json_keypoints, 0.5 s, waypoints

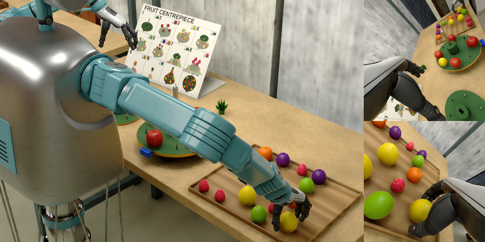R 333 -576 895, 0 0 -100, 97 -22 0, 64, tips 15 7 124, 22 86 125, 4 86 125. L 459 240 1142, 0 0 -100, -53 85 0, 96, tips 15 12 123, 21 -106 124, 4 -106 125. Base. Camera -697 -1177 1897, 62 60 -51, 69 -73 -2
{"right": {"points": [332.5, -576.2, 1015.4, 292.1, -566.6, 895.2, 374.0, -585.3, 895.6], "thumb": [14.8, 7.2, 124.4], "index": [21.6, 85.9, 125.2], "middle": [3.8, 86.4, 125.0]}, "left": {"points": [458.4, 240.3, 1262.2, 427.9, 289.2, 1142.0, 489.8, 191.1, 1142.4], "thumb": [15.1, 11.9, 123.1], "index": [21.2, -105.6, 124.2], "middle": [4.1, -106.2, 125.3]}, "base": [0.0, 0.0, 0.000]}

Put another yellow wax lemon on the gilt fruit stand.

{"right": {"points": [332.5, -576.1, 1015.4, 297.2, -567.7, 895.2, 368.9, -584.2, 895.5], "thumb": [14.8, 12.2, 124.4], "index": [21.6, 79.9, 125.2], "middle": [3.8, 81.4, 125.0]}, "left": {"points": [458.2, 240.2, 1262.1, 427.8, 289.1, 1141.9, 489.7, 191.0, 1142.3]}, "base": [0.0, 0.1, 0.000]}
